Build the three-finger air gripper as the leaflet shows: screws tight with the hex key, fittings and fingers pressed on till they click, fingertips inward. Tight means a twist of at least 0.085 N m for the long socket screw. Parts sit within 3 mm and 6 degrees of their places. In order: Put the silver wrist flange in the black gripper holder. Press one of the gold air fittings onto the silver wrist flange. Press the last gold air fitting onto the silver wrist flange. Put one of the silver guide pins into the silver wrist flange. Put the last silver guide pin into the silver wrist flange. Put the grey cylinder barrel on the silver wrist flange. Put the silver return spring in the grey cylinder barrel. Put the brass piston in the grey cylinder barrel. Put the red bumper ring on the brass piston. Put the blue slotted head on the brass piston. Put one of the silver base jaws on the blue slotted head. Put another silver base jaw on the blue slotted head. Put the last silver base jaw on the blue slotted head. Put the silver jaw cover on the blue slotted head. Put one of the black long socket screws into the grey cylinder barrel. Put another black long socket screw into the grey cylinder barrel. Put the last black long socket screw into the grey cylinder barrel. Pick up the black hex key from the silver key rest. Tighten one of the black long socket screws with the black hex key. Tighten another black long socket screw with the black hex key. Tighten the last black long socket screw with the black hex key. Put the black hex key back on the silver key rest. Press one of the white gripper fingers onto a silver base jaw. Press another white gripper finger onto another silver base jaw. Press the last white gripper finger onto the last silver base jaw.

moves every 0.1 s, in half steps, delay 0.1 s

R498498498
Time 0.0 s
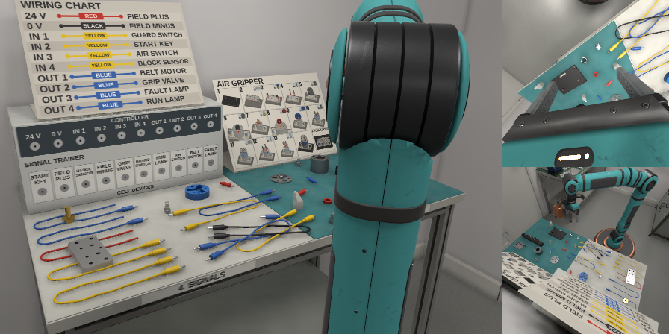C520 R563566486500600500401500483110

B501497500
B503488500
R502498498 B506476500
B509464500
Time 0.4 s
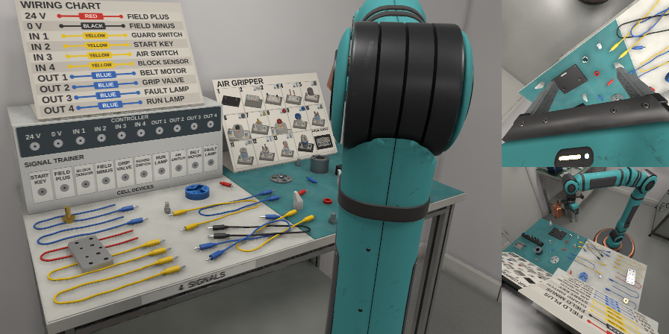C520 R565566487500600500401500483110

B511454500
B513446500
B515440500
B516436500
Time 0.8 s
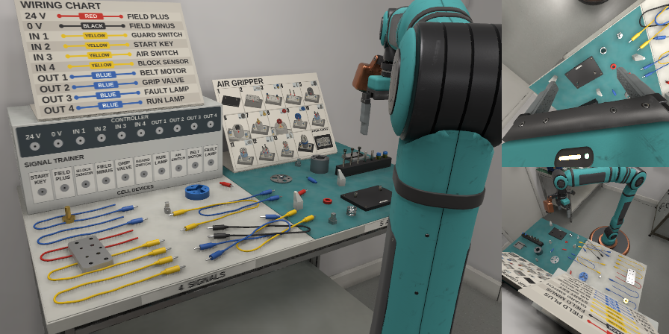C520 R585566495500600500401500483110

B516433500
B516434500
B515437500
B514443500
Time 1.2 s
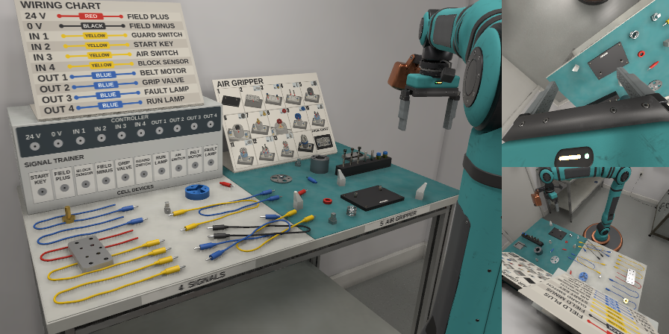C520 R614567508500600499401500483110

B512450500
B510460500
B507471500
B504483500
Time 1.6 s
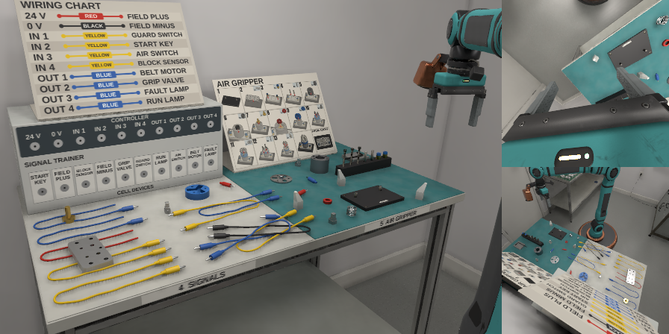C520 R629567515500600499401500483110

hold
hold
hold
hold
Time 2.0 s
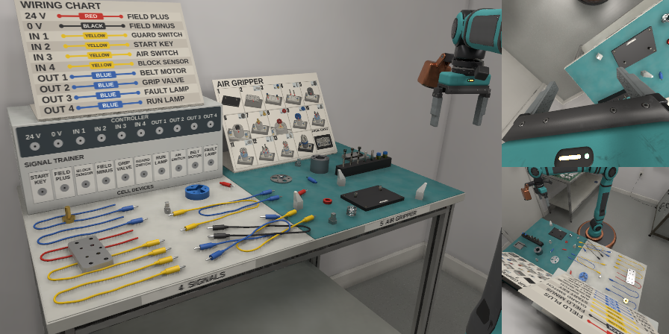C520 R631566515500600500401500483110

R484500493500500500463
R463504484500498500500
R425510470500496500500
R394516459500492500500
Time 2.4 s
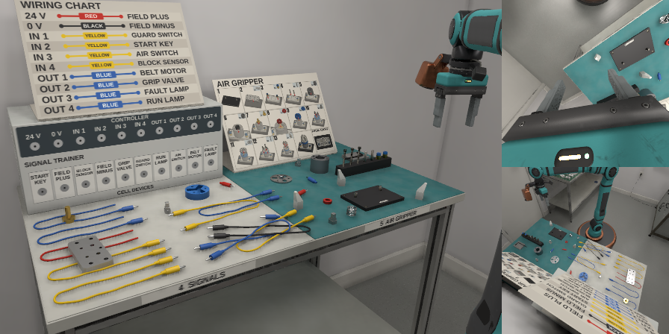C520 R627567514500600499402500482073

R366520451500490500500
R353522444500490500500
R345526442500490500500
R343526440500490502500
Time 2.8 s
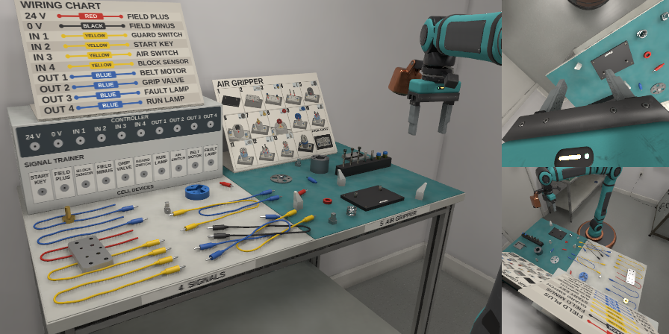C520 R604571506501600499403501477073

R343526440500490502500
R343524438500490502500
R343524438500490502500
R341526436500490502500
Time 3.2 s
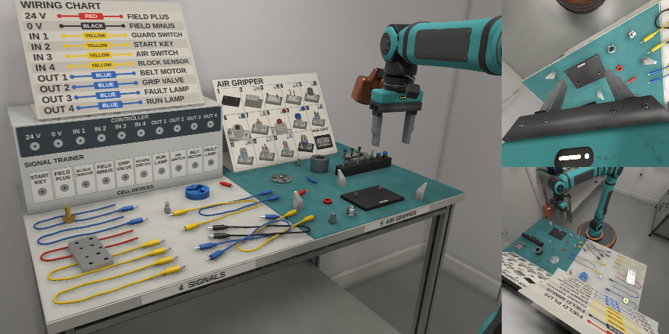C520 R582575497501600499404501472073

R341526438500490502500
R341526440500490502500
R341524442500490504500
R341524442500490504500
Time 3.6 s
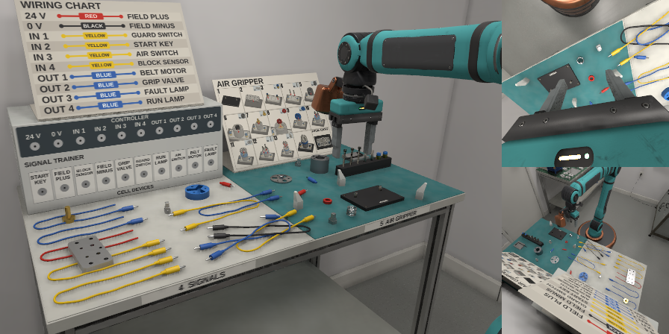C520 R554580486501600500406501466073

R341524442500490504500
R341526442500490502500
R341526442500490502500
R343526440500490502500
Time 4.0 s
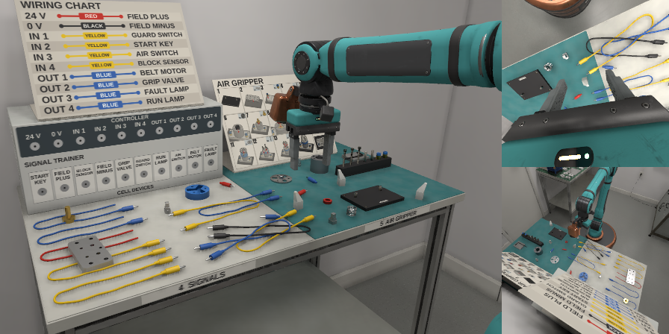C520 R532584478501600500408501461073

R343526440498490502500
R343526440498490502500
R341526440498490502500
R341526442500490502500
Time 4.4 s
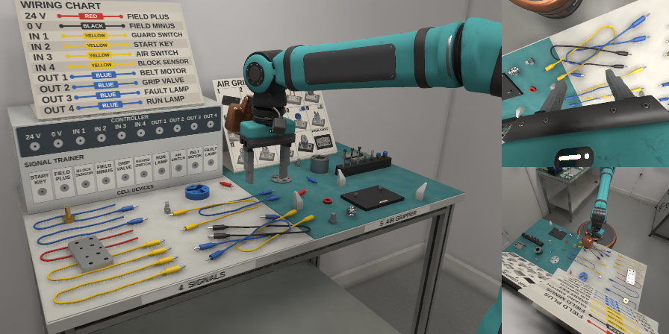C520 R504589468501600500411501455073

R341526442500490502500
R343524444500490502500
R343524442498490502500
R343524440498490502500
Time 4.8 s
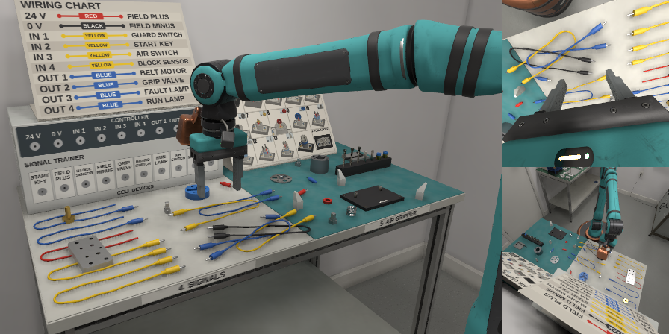C520 R481592460501600500413501451073

R343524440498490502500
R343526440500490502500
R343526442500492502500
R343526442500490502500
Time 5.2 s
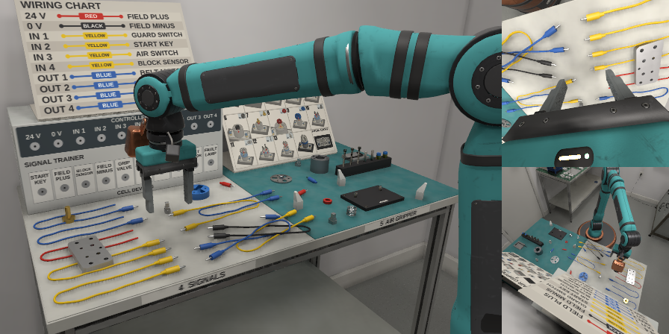C520 R453597449501600500416501446073

R347528444500490502500
R355532446498488502500
R372538453498490502500
R392542460
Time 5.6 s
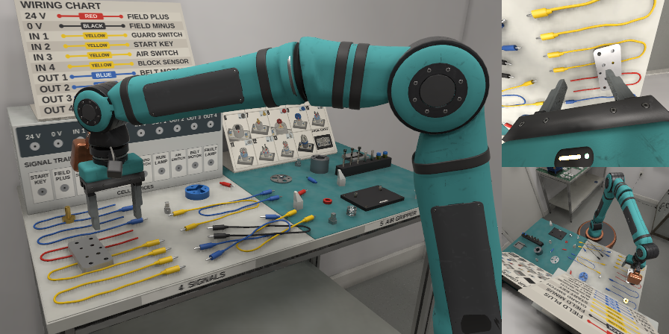C520 R429603440501600500420501441073

R427540472500498502500
R459536482
R484524493
hold
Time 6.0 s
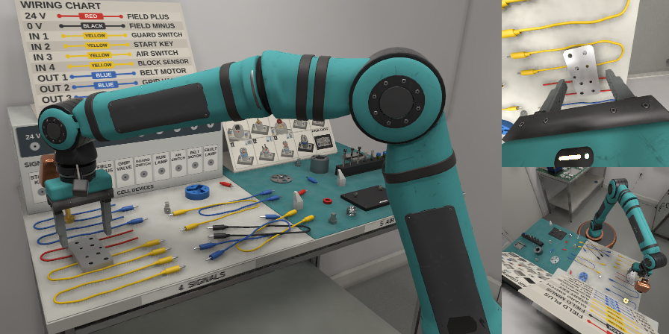C520 R420609436501600500420500440073

R500502498
hold
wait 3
R502494498
hold
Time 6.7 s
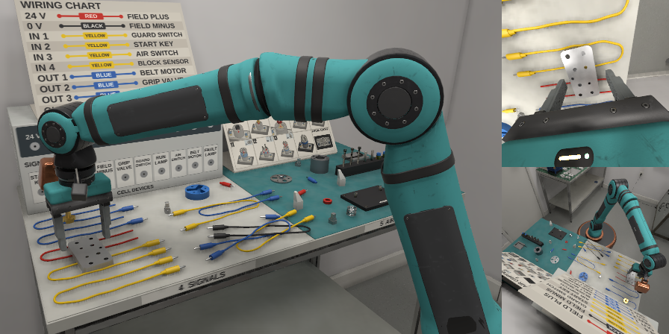C520 R420610436500600500420500440073

R504494498
hold
hold
R504502504
R505512510
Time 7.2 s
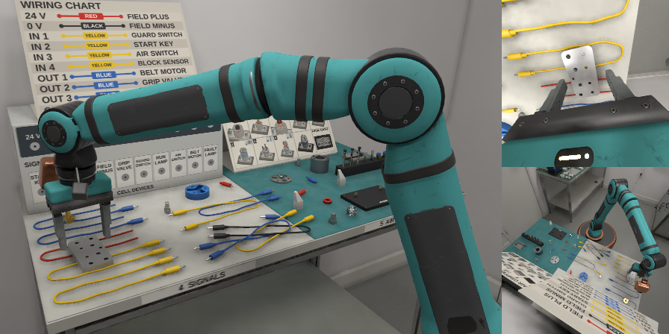C520 R420609436500600500420500440073

R505526514
R505538512
R504540506
R502536502
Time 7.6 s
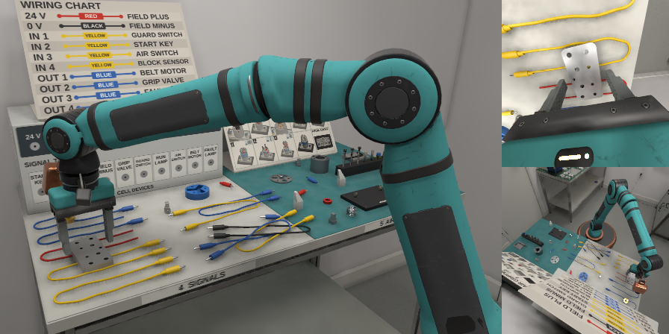C520 R420614438500600500420500440073

R502524498
R502512498500500500474
R502504498
hold
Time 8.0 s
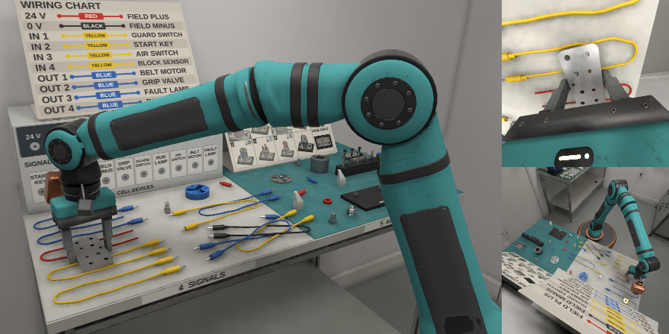C520 R420618438500600500420500440058

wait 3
R502482498
R504464500
R512444503
R520436505
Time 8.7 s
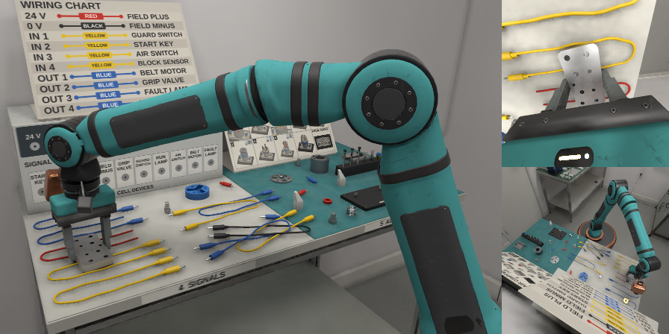C520 R421614439500600499420500440058

R520448505
hold
hold
hold
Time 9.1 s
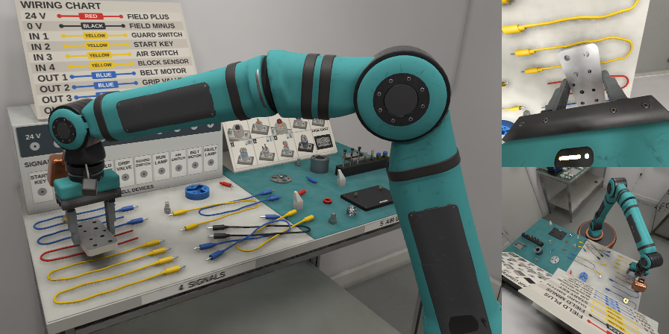C520 R423609440500600499420500440058

hold
R524480509
R551466523500498500500
R588458539500482502500
R618464550500464500500
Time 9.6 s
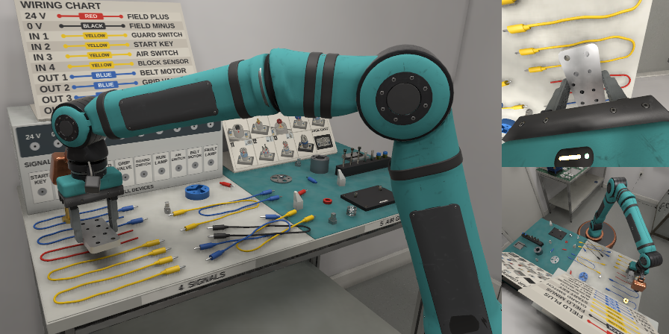C520 R425607441501600499420500440058

R639476561500454500500
R651486566500454500500
R657492568500458500500
R659496568502460500500
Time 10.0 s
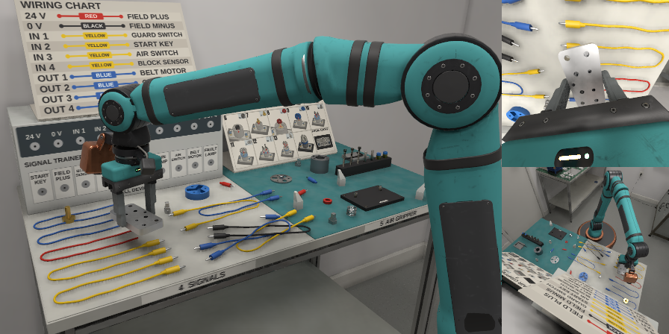C520 R445603450500600499435499424058

R659496568502460500500
R659496570502460500500
R659496570500460498500
R661496570500460498500
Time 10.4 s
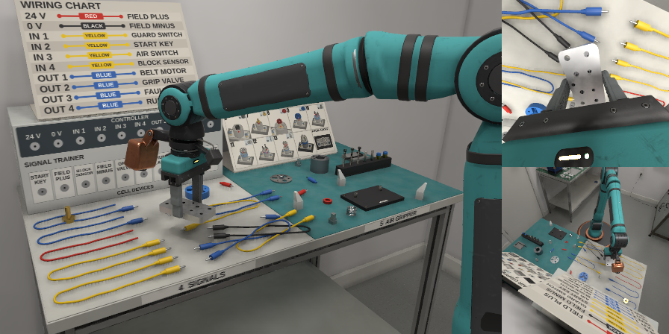C520 R470603462499600499454499411058

R659496570502460498500
R659496570502460498500
R659496568502460500500
R661496568500460500500
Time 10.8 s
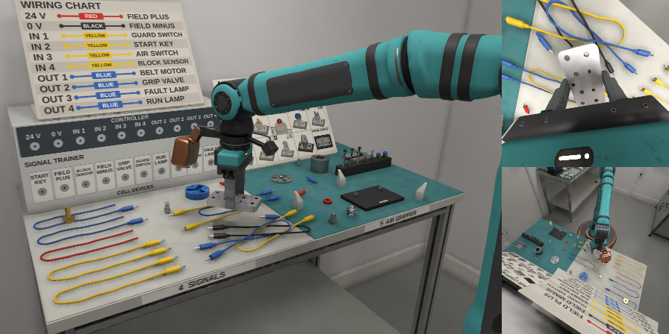C520 R499603475500600500477500403058

R661496568500462500500
R661496570502462498500
R659496570502462498500
R659498570502460498500
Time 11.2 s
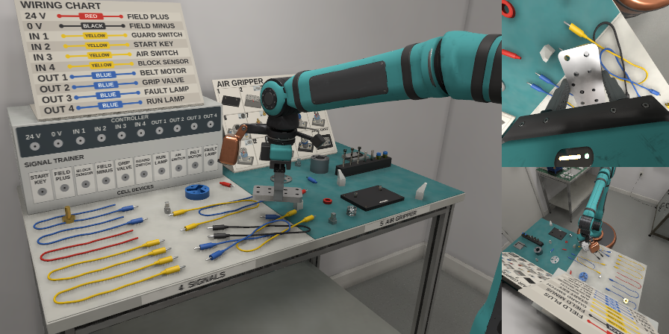C520 R521603485499600499497499400058

R657498570500460498500
R657498570502460498500
R657498572502460498500
R659498572502460498500
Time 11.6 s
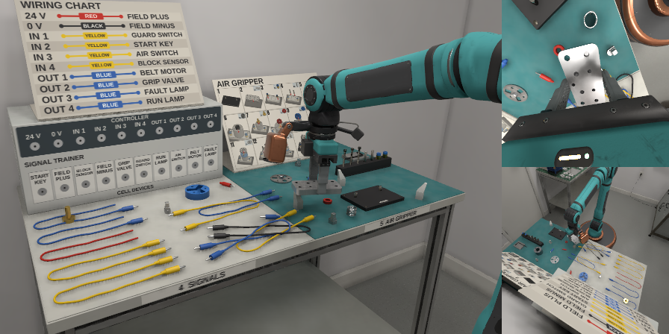C520 R549603498499600500522500402058

R655500570500454498500
R647504568500452496500
R629514559500462496500
R608526550
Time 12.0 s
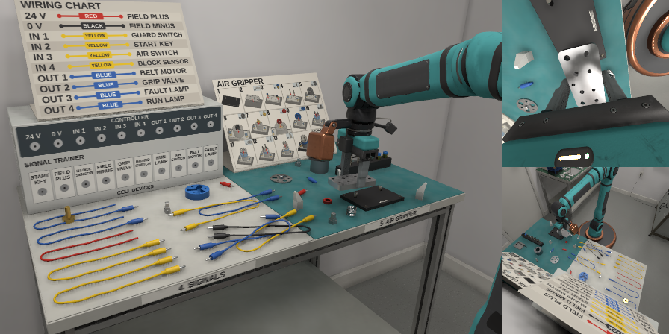C520 R570604508499600500543500410058

R574532534
R543532518
R518522507
hold
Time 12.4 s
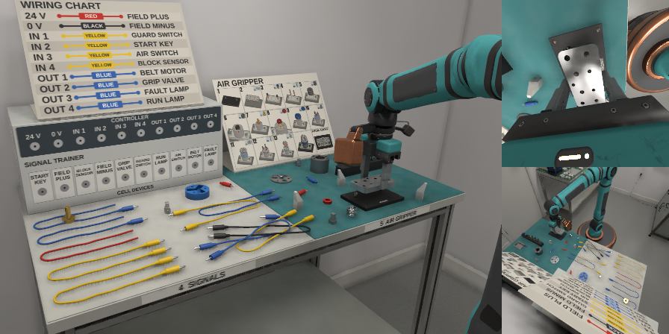C520 R585609515500600499551499414058

hold
hold
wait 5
R498502500
R498508502500498500500
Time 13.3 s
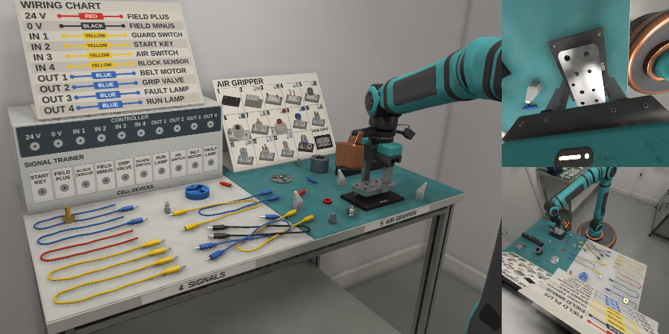C520 R585610515501600500551499414058

R498510502
R500510500
R500508498
R500506498
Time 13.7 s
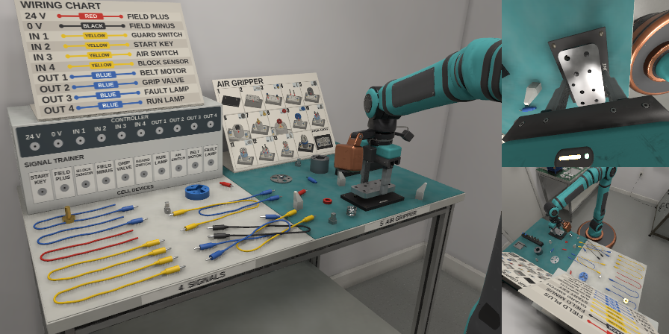C520 R585612516501600500552499414058

R500504498500500502500
hold
hold
hold
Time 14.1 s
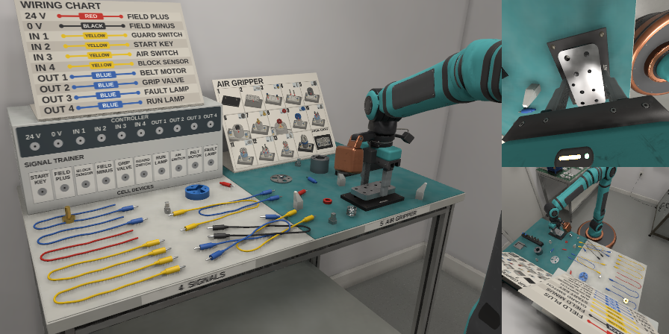C520 R585613516500600500552500414058

hold
R500504498
R500510498
R498512498
R498508498500500500514
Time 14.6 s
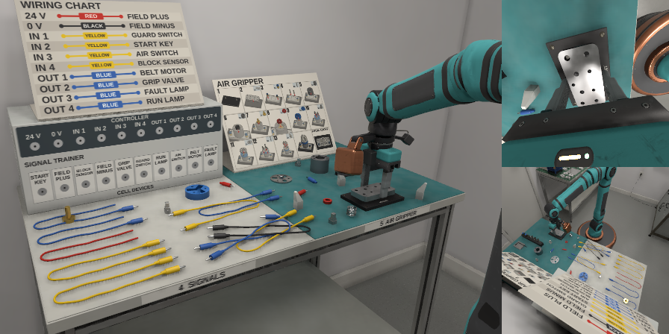C520 R585615516500600500552500414058

R498502498500500500508
hold
R500500498
hold
hold
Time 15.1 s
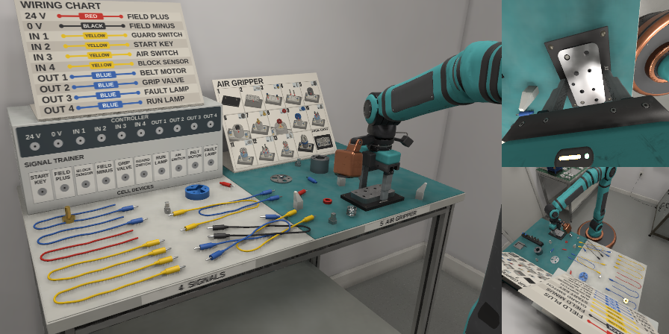C520 R585616516500600500552500414066

hold
R500482498
R502466504
R511446529
R521438557500504500462
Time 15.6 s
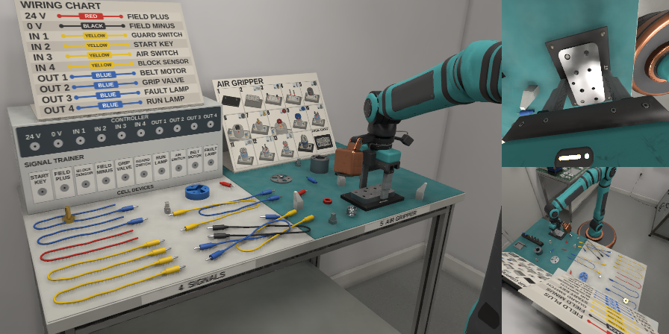C520 R585613516500600500552500414066

R535444594500512500500
R544454618500522500500
R549466637500528500500
R551474645502528500500
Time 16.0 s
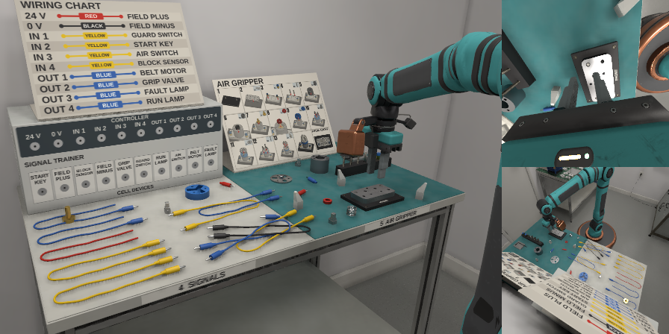C520 R589605528500600499547500412028

R550478649502526498500
R550478649502526498500
R551482647500528498500
R549486641500530500500
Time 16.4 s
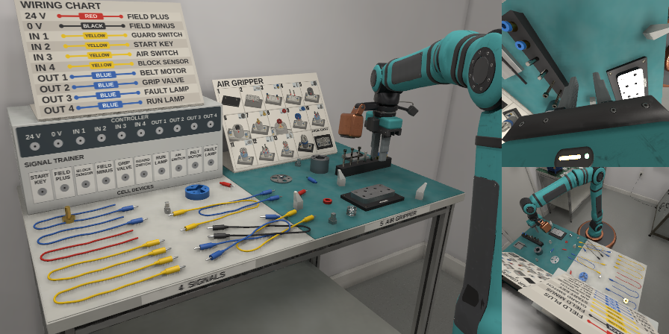C520 R598601555500600499531500405028

R544498624502524500500
R537508602
R525518567502506498500
R514524537
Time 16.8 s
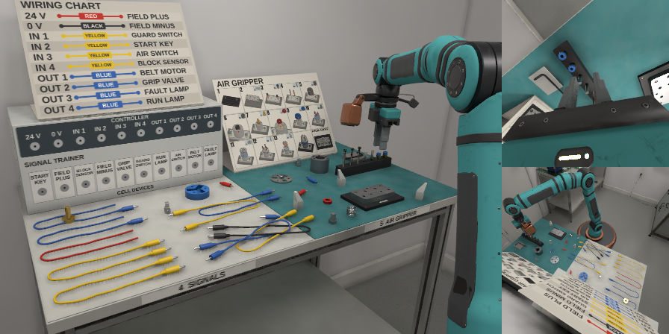C520 R605601575500600499519500402028

R505518514
hold
hold
R498498498
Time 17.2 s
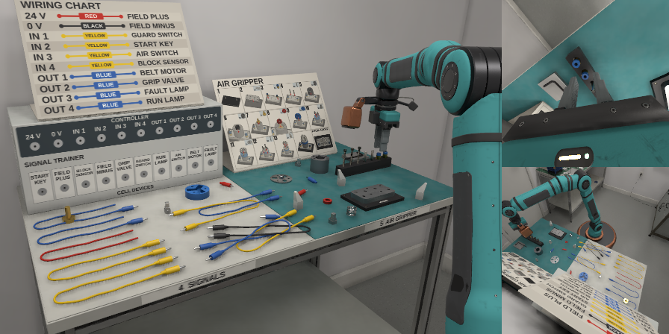C520 R606604578500600500519500402028

hold
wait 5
R498510498
R498524498502500500500
R498534498
